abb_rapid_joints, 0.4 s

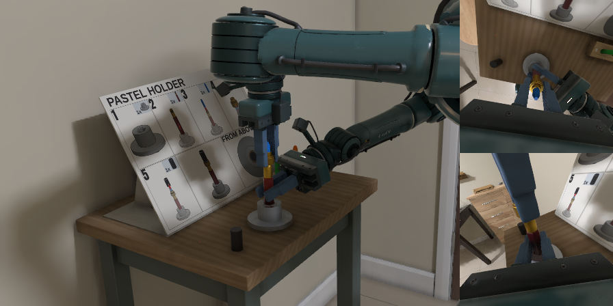R joints 36 39 -71 107 -147 10 14, 454 20 66, 48 84 -26, 87 -50 0, 17. L joints 95 16 -100 91 -85 82 64, 451 15 136, 1 0 -100, -19 -98 0, 25. Torso joints 385. Base. Camera 29 966 484, 44 -84 -31, -89 -45 -6
T_ROB_R: MoveAbsJ [36.2,39.4,-70.7,107.1,-146.8,10.0,14.2], vmax, fine, tool0;
T_ROB_R: g_MoveTo 17.3;
T_ROB_L: MoveAbsJ [95.4,16.0,-99.5,91.5,-85.3,82.0,63.7], vmax, fine, tool0;
T_ROB_L: g_MoveTo 24.7;
Set_torso [384.9];
Set_base [0.0,0.0,0.0];

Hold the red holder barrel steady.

T_ROB_R: MoveAbsJ [36.4,39.3,-70.8,107.0,-146.7,10.1,14.2], vmax, fine, tool0;
T_ROB_R: g_MoveTo 11.6;
T_ROB_L: MoveAbsJ [94.2,16.1,-98.6,91.2,-86.2,82.5,30.1], vmax, fine, tool0;
T_ROB_L: g_MoveTo 22.6;
Set_base [-0.2,0.0,0.0];
